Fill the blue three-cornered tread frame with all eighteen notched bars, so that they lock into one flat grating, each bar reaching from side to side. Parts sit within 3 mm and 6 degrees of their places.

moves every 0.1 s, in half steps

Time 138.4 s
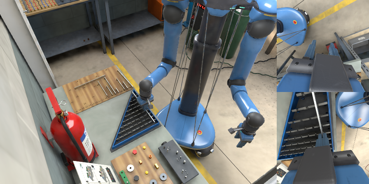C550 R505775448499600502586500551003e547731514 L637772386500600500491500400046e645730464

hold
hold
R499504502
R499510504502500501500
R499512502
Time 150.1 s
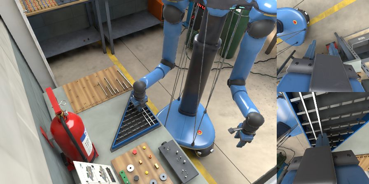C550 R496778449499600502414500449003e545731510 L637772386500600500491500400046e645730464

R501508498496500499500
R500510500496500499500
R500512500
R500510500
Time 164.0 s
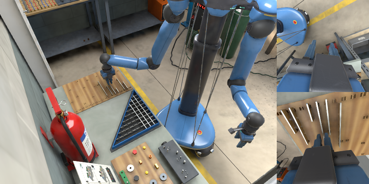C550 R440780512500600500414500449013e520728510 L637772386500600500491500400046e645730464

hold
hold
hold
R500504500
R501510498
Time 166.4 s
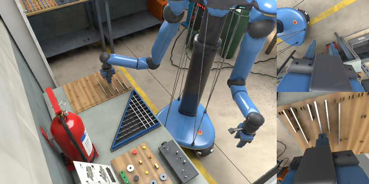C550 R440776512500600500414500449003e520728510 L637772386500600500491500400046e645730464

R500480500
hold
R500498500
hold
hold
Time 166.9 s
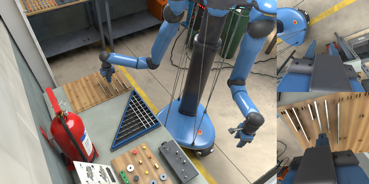C550 R440775512500600500414500449003e519727510 L637772386500600500491500400046e645730464

R504494493
R511488483
R528484456502500501500
R544486430
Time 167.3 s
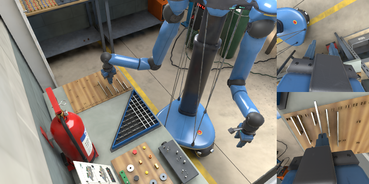C550 R444772504499600501414500449003e522728508 L637772386500600500491500400046e645730464

R556492408
R564496396500500500500
R565500392
R565500392500500500500
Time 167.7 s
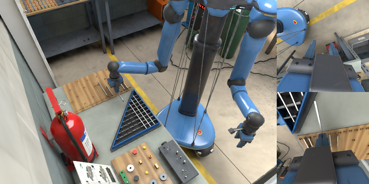C550 R458772482499600502414500449003e532730506 L637772386500600500491500400046e645730464

R565500392500500500500
R568500391500500500500
R566500390
R566500390500500500500
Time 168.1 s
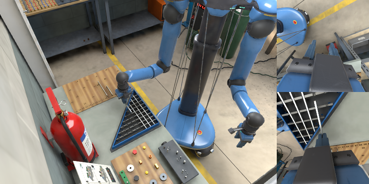C550 R473772458498600503414500449003e536730504 L637772386500600500491500400046e645730464

R566500390
R565502394
R556502410
R544502430500500500500
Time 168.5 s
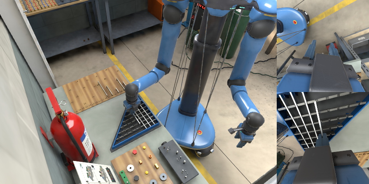C550 R485772439498600503414500449003e535730498 L637772386500600500491500400046e645730464

R525506457
R510510482
R502508494
R499506498
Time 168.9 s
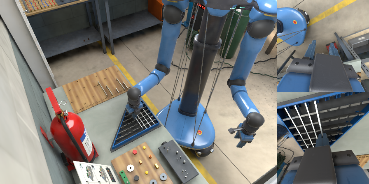C550 R488774433498600503414500449003e534729496 L637772386500600500491500400046e645730464

hold
hold
hold
R500504500
R500512500
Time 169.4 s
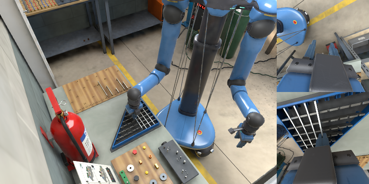C550 R488776433498600504414500449003e534729495 L637772386500600500491500400046e645730464

R502514501
R502510499
R504506495
R504504493
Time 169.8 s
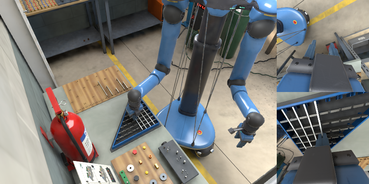C550 R489778432498600504414500449003e535729496 L637772386500600500491500400046e645730464

R504504495497500497500
R501506498493500496500
R500508500
R500508500496500499500
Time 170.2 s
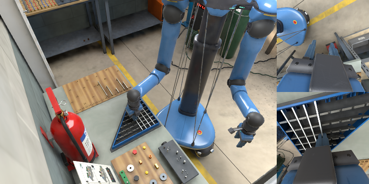C550 R489779432499600501414500449003e535729496 L637772386500600500491500400046e645730464

R500508500
R500508500
hold
hold
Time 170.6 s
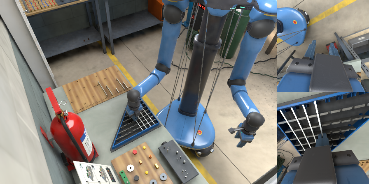C550 R488780432499600500414499449003e535729497 L638772386500600500491500400046e645730464

hold
hold
R502500501
hold
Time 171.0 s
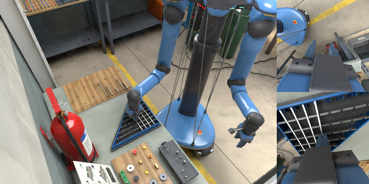C550 R489781432500600500414499449003e535730497 L637772386500600500491500400046e645730464

hold
hold
R502502501500500500515
R502502501500500500510
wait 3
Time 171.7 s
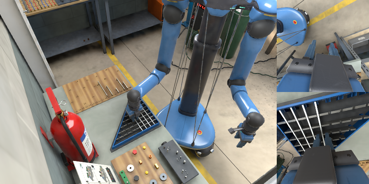C550 R489781432500600500414499449014e535730497 L637772386500600500491500400046e645730464

hold
hold
hold
R500494500
R498484501
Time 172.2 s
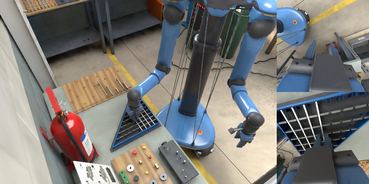C550 R489780432500600500414500449013e535730497 L637772386500600500491500400046e645730464

R488472511
R477466529
R457474554
R437488573
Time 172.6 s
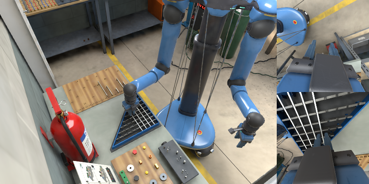C550 R482774441500600499414499449013e535730499 L637772386500600500491500400046e645730464

R424496586
R418500593
R415500596
R417498596502500501500
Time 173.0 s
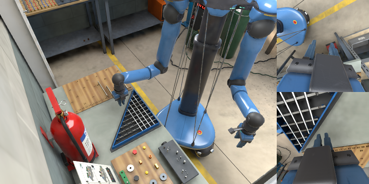C550 R464774461500600499414500449013e532730501 L637772386500600500491500400046e645730464

R417498598
R417500598
R415498596
R416498594
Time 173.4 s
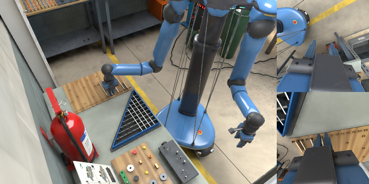C550 R446774482501600499414500449013e523728503 L637772386500600500491500400046e645730464

R414500593
R416502592
R431508578
R449514560
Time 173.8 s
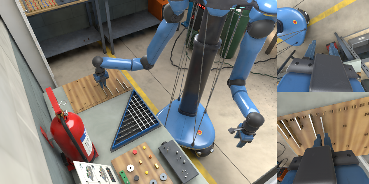C550 R430775500501600499414500449013e510724506 L637772386500600500491500400046e645730464

R471518535501498502500
R487520515
R496516505
R498510501
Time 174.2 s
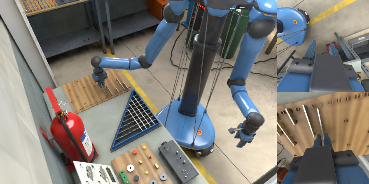C550 R427779504500600500414500448013e507723507 L637772386500600500491500400046e645730464

hold
hold
hold
R502504501
R502510501
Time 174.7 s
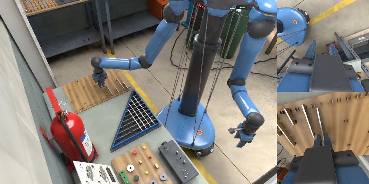C550 R427780504500600500414500448013e507723507 L637772386500600500491500400046e645730464

R502518501
R501522498
R501518498
R500510500
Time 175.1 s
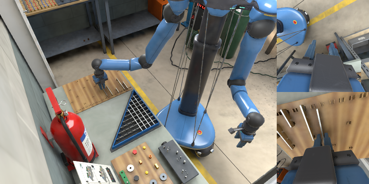C550 R427784503500600500414500448013e507723507 L637772386500600500491500400046e645730464

hold
hold
hold
R500500500500500500487
hold
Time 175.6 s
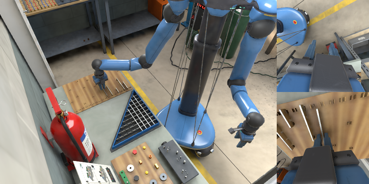C550 R427785503500600500414500448013e507723507 L637772386500600500491500400046e645730464

hold
hold
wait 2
R500494500
R500486500
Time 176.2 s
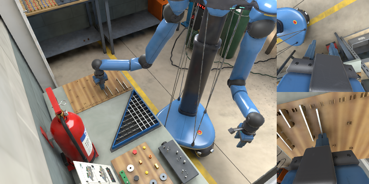C550 R427785503500600500414500448003e507723507 L637772386500600500491500400046e645730464

R500474500
R500462500
R500458500
R500466500
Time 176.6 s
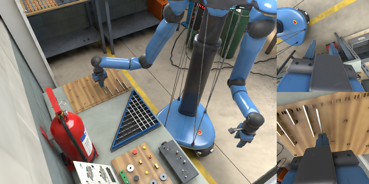C550 R427777503499600500414499448003e507723507 L637772386500600500491500400046e645730464

R500480500
R500492500
hold
hold
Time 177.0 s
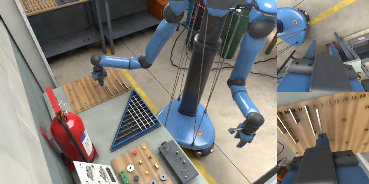C550 R427775503500600500414500448003e507723507 L637772386500600500491500400046e645730464

R504494495
R510488486
R527486464
R543486440
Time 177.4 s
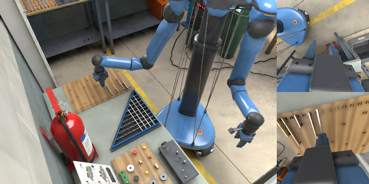C550 R431772498499600500414499448003e509724506 L637772386500600500491500400046e645730464

R557490421502500501500
R567494409
R572498407
R572498405500500500500
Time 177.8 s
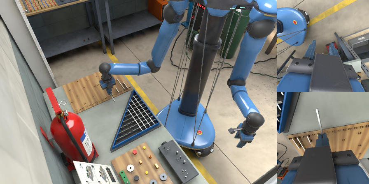C550 R446771478499600502414500448003e520727502 L637772386500600500491500400046e645730464

R570500404
R570502404502502501500
R570502404
R570500404
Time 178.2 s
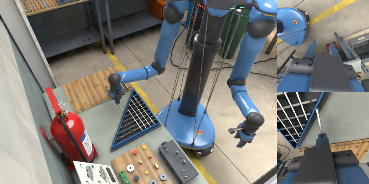C550 R459772459498600503414500449003e527729499 L637772386500600500491500400046e645730464

R568498403
R566498403500500500500
R566500403
R565500409500500500500
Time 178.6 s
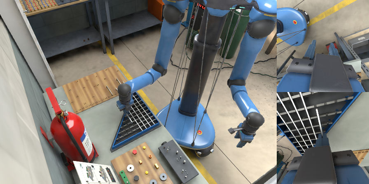C550 R476772436497600504414500449003e529728493 L637772386500600500491500400046e645730464

R553502428
R536504448
R519508470
R508510488500500500500
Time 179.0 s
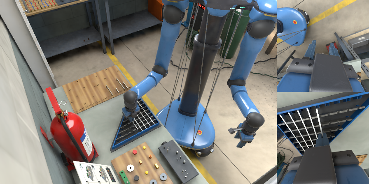C550 R483773426497600504414500449003e530727489 L637772386500600500491500400046e645730464

R501508496
R499504498
hold
hold
hold
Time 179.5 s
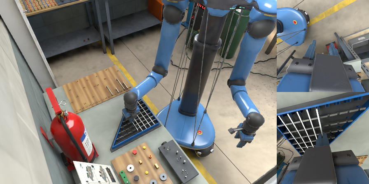C550 R483774425497600504414500449003e530727488 L637772386500600500491500400046e645730464

R502506501
R502512499
R502512499
R502510499
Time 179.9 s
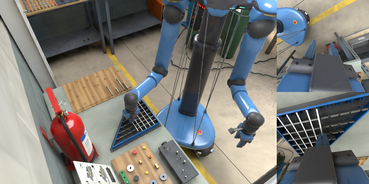C550 R484776425497600504414500449003e530727489 L637772386500600500491500400046e645730464

R503506497
R504504493
R504504495499500498500
R503506497493500496500
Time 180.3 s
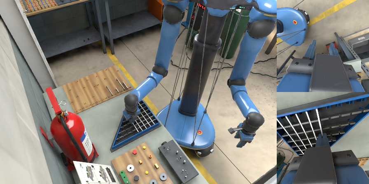C550 R484778425498600504414500449003e530727488 L637772386500600500491500400046e645730464

R502508499
R502510501496500499500
R500512500
R500510500499500498500
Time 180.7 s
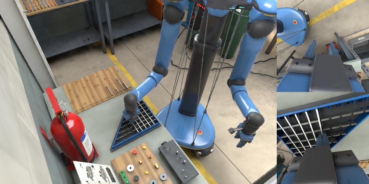C550 R484780425499600501414499449003e530728490 L637772386500600500491500400046e645730464

R502506501
hold
R502502499
hold
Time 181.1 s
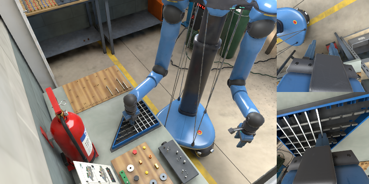C550 R484781425500600501414500449003e530728490 L637772386500600500491500400046e645730464

R502502499500500500515
R502502499500500500510
hold
hold
hold
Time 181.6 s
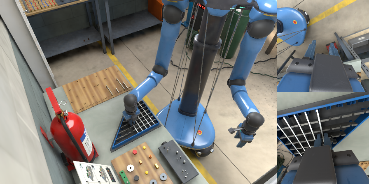C550 R484781425499600501414500449018e530728490 L637772386500600500491500400046e645730464

hold
hold
hold
R499494502
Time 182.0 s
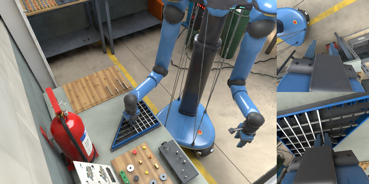C550 R484781425500600501414500449013e530728490 L638772386500600500491500400046e645730464

R499486504
R494472515
R490464533
R483474564
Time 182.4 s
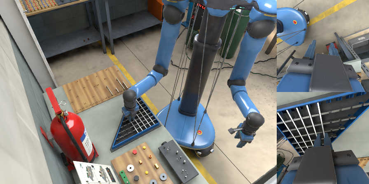C550 R483775430499600500414500449013e531728492 L637772386500600500491500400046e645730464

R475488593
R471496610
R472498617
R470500621
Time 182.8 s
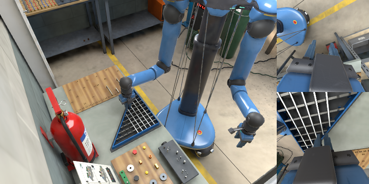C550 R477774451500600500414500449013e537730503 L637772386500600500491500400046e645730464

R468500622
R468500622
R468500622
R468500622
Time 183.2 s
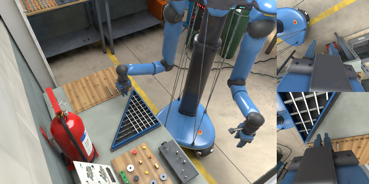C550 R470774481500600500414500449013e543731509 L637772386500600500491500400046e645730464

R467500619
R467502619
R468504616502498501500
R473508596
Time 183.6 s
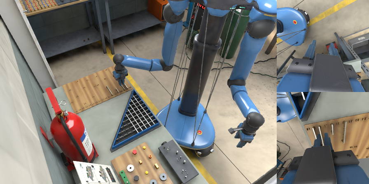C550 R463774506500600499414500449013e542731509 L637772386500600500491500400046e645730464

R480514575502500501500
R486520546
R492522519
R497518503
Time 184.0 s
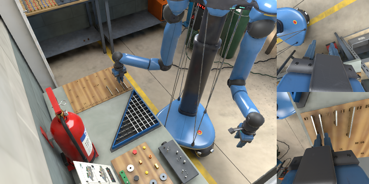C550 R461778515500600500414500449013e539731509 L637772386500600500491500400046e645730464

R498510501
R500504500
hold
R500500500
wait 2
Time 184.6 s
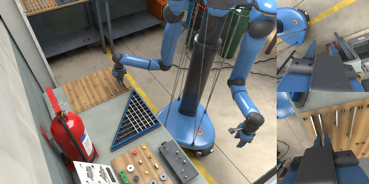C550 R460780515500600500414500449013e540731509 L637772386500600500491500400046e645730464

R500504500
R498510499
R498518499
R498524499
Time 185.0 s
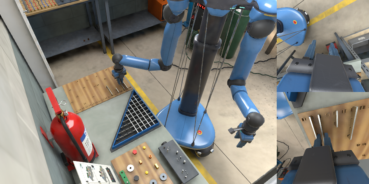C550 R460783515500600500414500449013e540731509 L637772386500600500491500400046e645730464

R500518500
R500510500
hold
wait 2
R500498500500500500487
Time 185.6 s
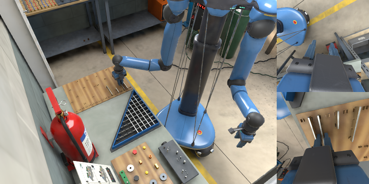C550 R460785515500600500414500449013e540731509 L637772386500600500491500400046e645730464

hold
hold
hold
hold
hold
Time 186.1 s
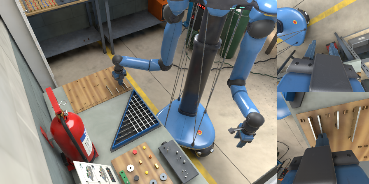C550 R460785515500600500414500449003e540731509 L637772386500600500491500400046e645730464

R502496501
R502488501
R500474500
R500460500
